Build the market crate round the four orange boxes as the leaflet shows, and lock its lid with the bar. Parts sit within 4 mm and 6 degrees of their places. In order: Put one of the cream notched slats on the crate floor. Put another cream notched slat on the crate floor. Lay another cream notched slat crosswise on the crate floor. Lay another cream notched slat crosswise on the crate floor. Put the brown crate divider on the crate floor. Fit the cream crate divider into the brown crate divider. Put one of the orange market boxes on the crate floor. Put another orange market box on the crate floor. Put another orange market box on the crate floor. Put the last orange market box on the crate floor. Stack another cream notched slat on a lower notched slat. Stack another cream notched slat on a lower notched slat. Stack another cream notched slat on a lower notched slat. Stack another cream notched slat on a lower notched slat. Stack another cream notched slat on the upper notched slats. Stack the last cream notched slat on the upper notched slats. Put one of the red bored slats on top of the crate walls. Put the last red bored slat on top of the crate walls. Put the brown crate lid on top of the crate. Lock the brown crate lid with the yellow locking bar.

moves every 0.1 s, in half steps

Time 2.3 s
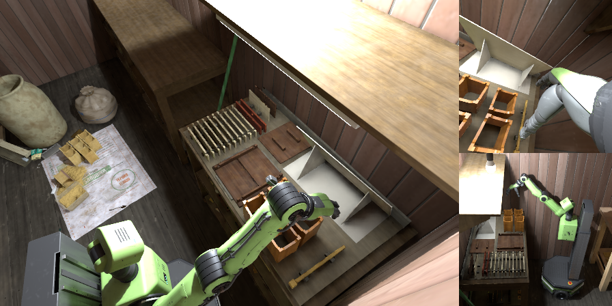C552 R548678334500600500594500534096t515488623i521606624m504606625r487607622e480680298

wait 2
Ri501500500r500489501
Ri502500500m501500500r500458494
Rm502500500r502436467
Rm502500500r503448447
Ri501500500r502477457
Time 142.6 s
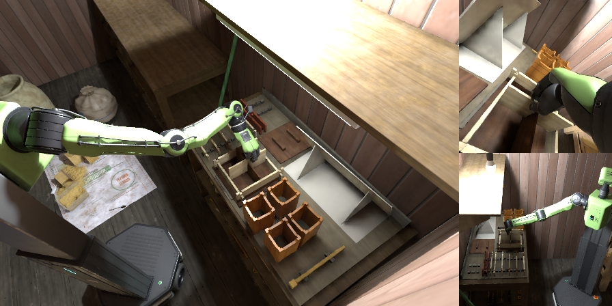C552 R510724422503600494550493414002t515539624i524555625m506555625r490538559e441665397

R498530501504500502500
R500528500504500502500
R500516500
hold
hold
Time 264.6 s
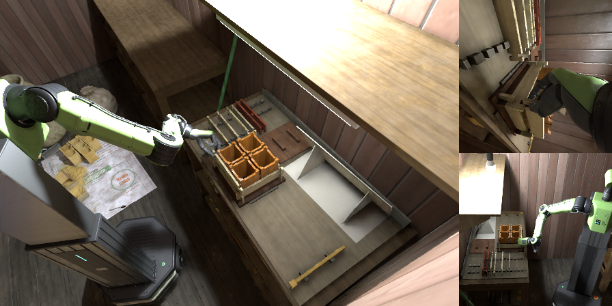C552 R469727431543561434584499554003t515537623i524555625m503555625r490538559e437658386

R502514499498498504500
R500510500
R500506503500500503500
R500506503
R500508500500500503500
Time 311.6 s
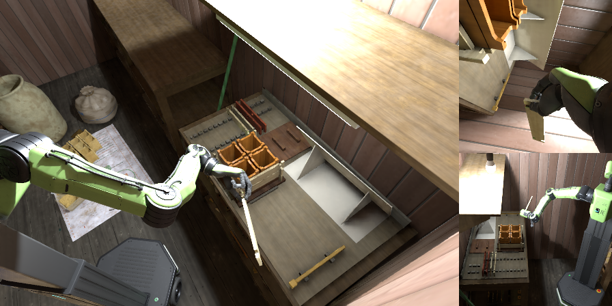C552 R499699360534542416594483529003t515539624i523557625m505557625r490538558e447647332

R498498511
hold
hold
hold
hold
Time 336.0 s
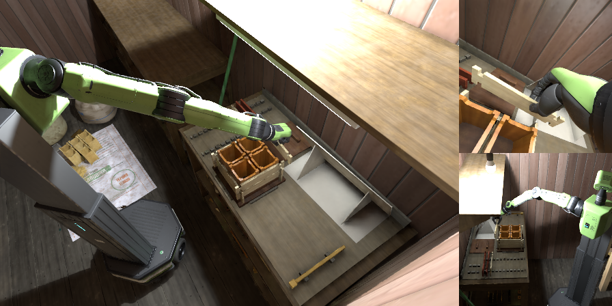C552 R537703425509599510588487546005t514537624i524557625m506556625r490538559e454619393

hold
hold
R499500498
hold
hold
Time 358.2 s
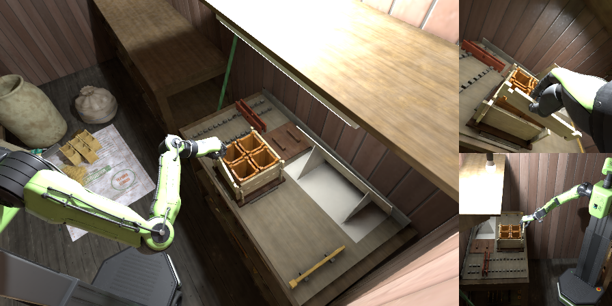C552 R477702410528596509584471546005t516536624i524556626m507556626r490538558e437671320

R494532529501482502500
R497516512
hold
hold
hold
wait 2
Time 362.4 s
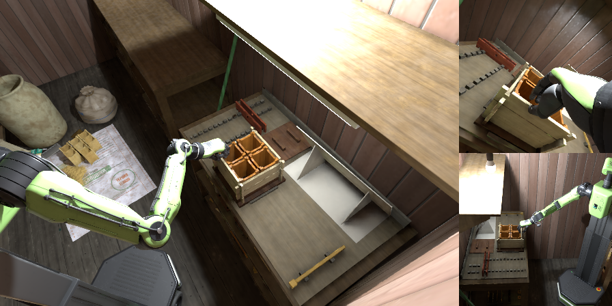C552 R478710415526596509580473553013t516533624i524560626m507560626r490538558e433676324

R489458508500500497500m500502499r500501505
R490472507r500501506
Rr500501504
Rr500501503
hold
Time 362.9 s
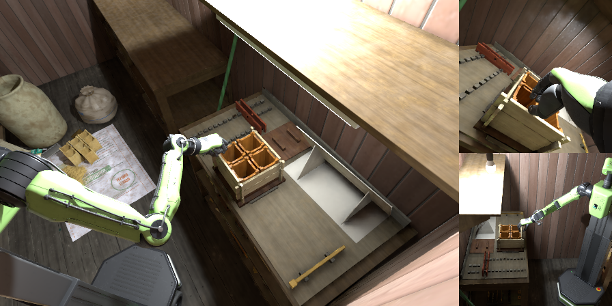C552 R477705416527596509580472553014t516533624i524562626m507562625r490540565e434675325

R499500498500500500500 B501500500
B506500500
B515500498
B526500494
B537499488
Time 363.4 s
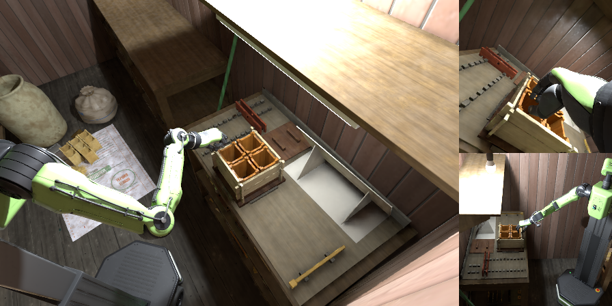C552 R477705425527596510579472554014t516532624i524562626m507562625r490540566e435675332

R503504508 B547499485
B556498484
B562498485
B567497486
B570497488
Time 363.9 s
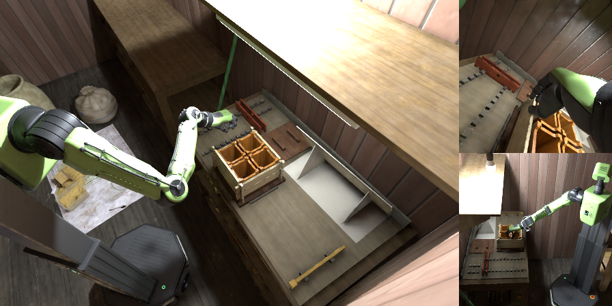C552 R488705451527596509581472552014t516532624i524562626m507562625r490540566e443675357

B571497489
B570497492
B567497494
B563497496
B556498498
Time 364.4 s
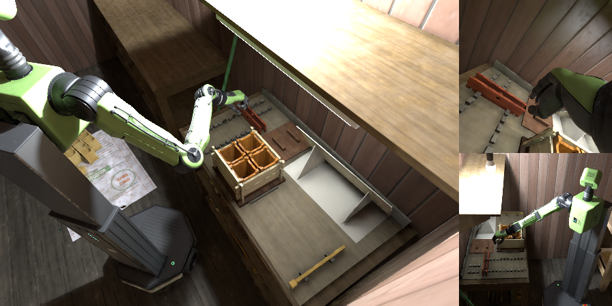C552 R501706479527596508583472549014t516532624i524562626m507562625r490540566e453675387

B548498500
B539498501
B529498501
B518498503
hold
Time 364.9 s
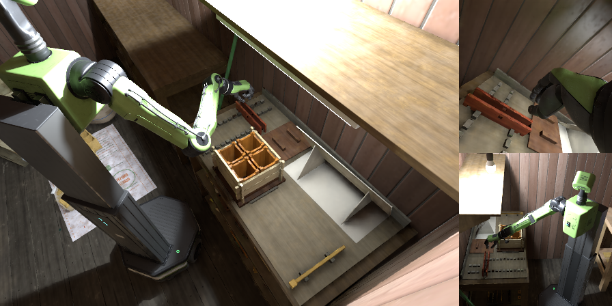C552 R506706494527596508583473549014t516532624i524562626m507562625r490540566e458675404

hold
hold
hold
hold
hold
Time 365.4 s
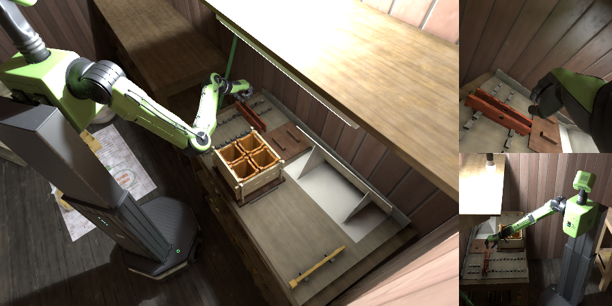C552 R506706494527596508583472549014t516532624i524562626m507562625r490540566e459675405

hold
hold
hold
hold
R505524506500500503500 B500500500
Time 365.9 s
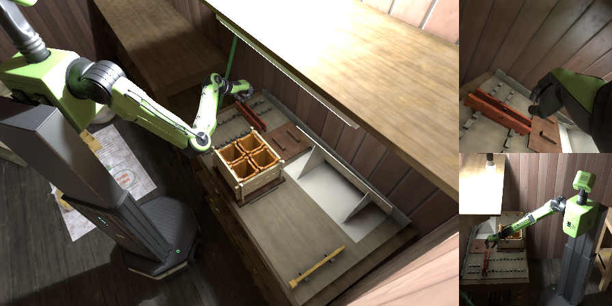C552 R506706494527596508583472549014t516532624i524562626m507562625r490540566e459675405

R509550513500500507500
R513572518500498510500
R514578519501498509500
R513582518503498510500
R512578516501500509500
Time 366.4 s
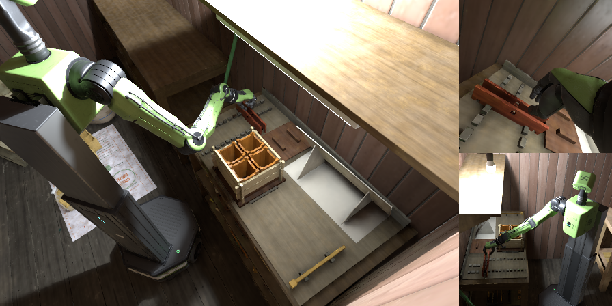C552 R509725498519598509584479550014t516532624i524562626m507562625r490540566e453680411

R509566513500500507500
R506550508501500504500
R502528503
R500508500500500500500
R500498500
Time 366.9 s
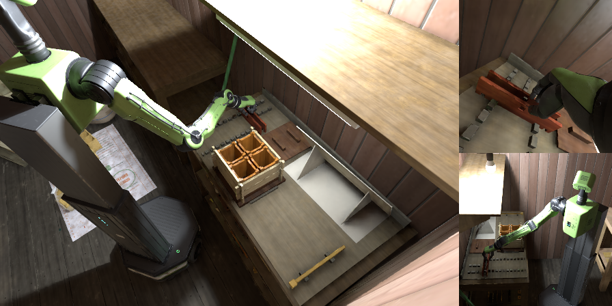C552 R510734500515598509585482550014t516532624i524562626m507562625r490540566e450683416

R500498500500500500500
hold
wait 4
R500504500
R501508502
R501518502
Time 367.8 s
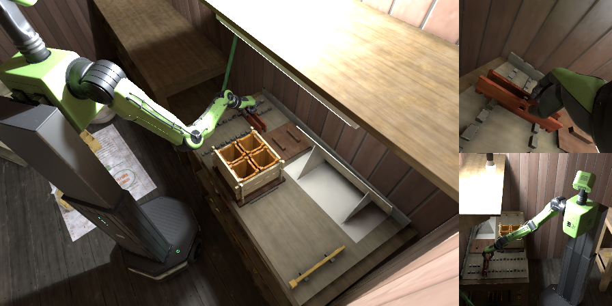C552 R510735500515598509585483550014t516532624i524562626m507562625r490540566e450683417

R501526502500500503500
R500528500500500503500
R498520501
hold
hold
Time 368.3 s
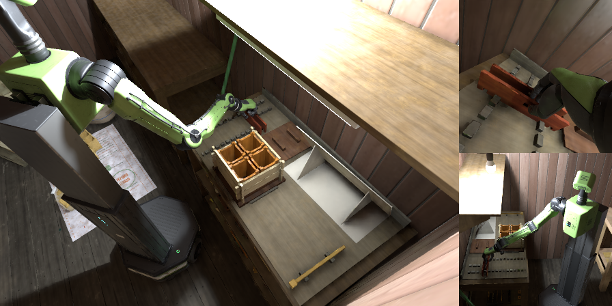C552 R510740500514599509585484551014t516532624i524562626m507561625r490540566e449684418

hold
R500502500500500500500
hold
hold
Rt499504500i500493499m500496500
hold
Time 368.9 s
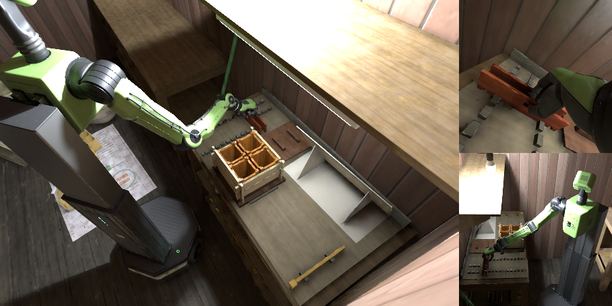C552 R510740500514599509585484551013t515533624i524560626m507561625r490540566e449684418

Rt500504500m500496500
Rt500500501i499500500m500496500
Rt500499500m500496500
Rt500501500i500499500m499500500
Rt501507498i500497499m499499499
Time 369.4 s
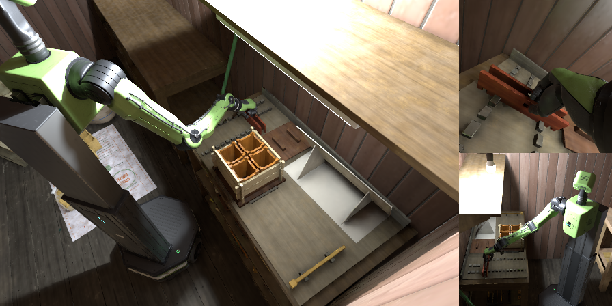C552 R510740500514599509585484551008t515534625i523557625m507556625r490540566e449684418

Rt501512496i500495498m499498498r500500497
Ri499495498m500496498
Rr500500497
Ri499494498m500495498r500500497
hold
Rr500500497
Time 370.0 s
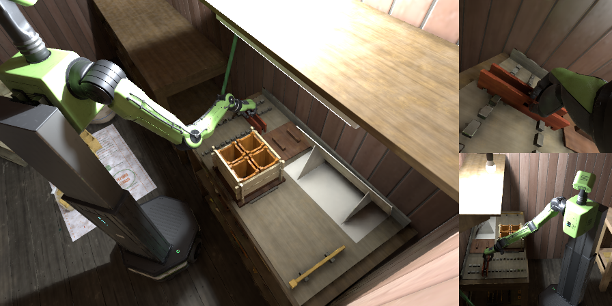C552 R510740500513599509585484551005t515536624i524556625m506556625r490540561e449684418

hold
Rr500501497
hold
hold
Rr500498500
hold
hold
Rr500499501
hold
Rr500499501
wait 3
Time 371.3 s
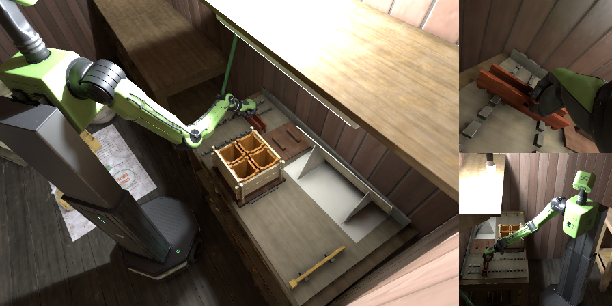C552 R510740500513599509585484551005t515536624i524556625m506556625r490538559e449684418

R498482501
R498462501500500497500
R498446501501500494500
R499438498500502493500
R503426490498506494500
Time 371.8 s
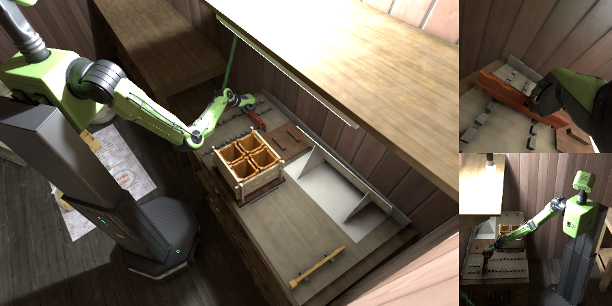C552 R510730500517598509584481550005t515536624i524556625m506556625r490538559e451682415

R509420481498514494500
R519426464498524497500
R526438451497534500500
R530448446496538501500
R532454445496538501500
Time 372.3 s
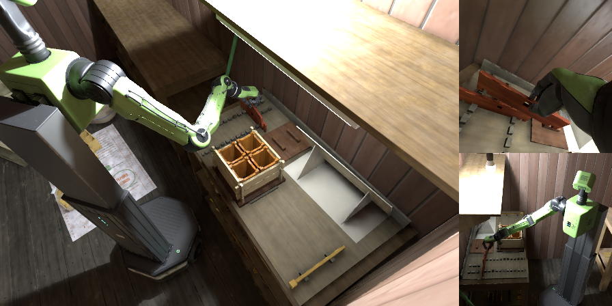C552 R515713490520598502593480530005t515536624i524556625m506556625r490538559e459676411

R533456446496538498500
R533456444498538497500
R535456443496538495500
R538458443496536495500
R539460442498536494500
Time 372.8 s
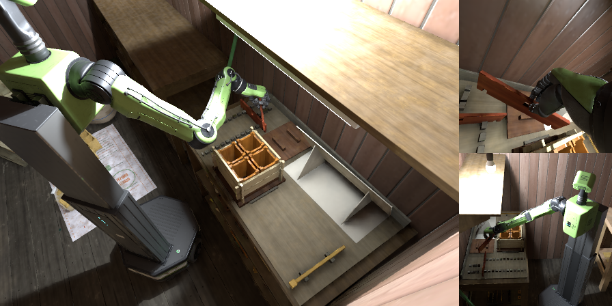C552 R524702476522597493597478499005t515536624i524556625m506556625r490538559e465668409

R538462443500538493500
R535466443501538492500
R532470442503536490500
R527476446502534489500
R524478451501530492500
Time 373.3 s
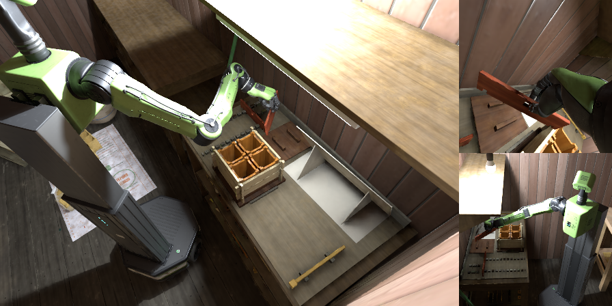C552 R533694462526596487590471467005t515536624i524556625m506556625r490538559e470661407

R519482461501524492500
R516486471501518494500
R507494483500510497500
R503496493
hold
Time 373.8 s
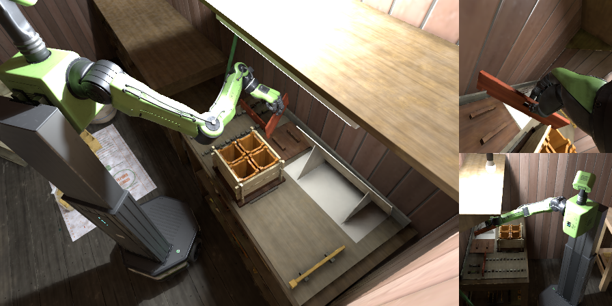C552 R536692455528595484583467455005t515536624i524556625m506556625r490538559e472659406

R498498501500500500500
hold
hold
hold
B497500500
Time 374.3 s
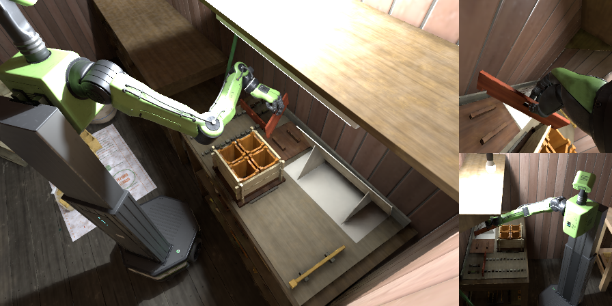C552 R536691455528595484583467455005t515536624i524556625m506556625r490538559e472659406

B488500501
B474500503
R497496492 B461500503
B450500504
B441500505
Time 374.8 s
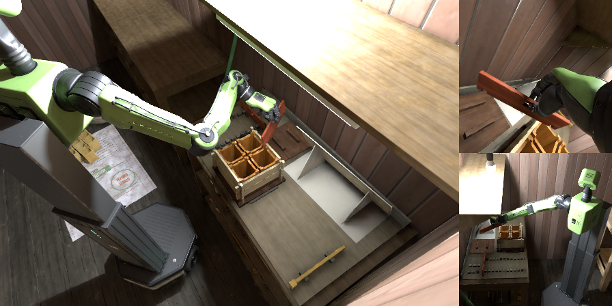C552 R530691441529594484584467456005t515536624i524556625m506556625r490538559e468659393

B435500506
B433500507
B435500508
B439500508
B447500506
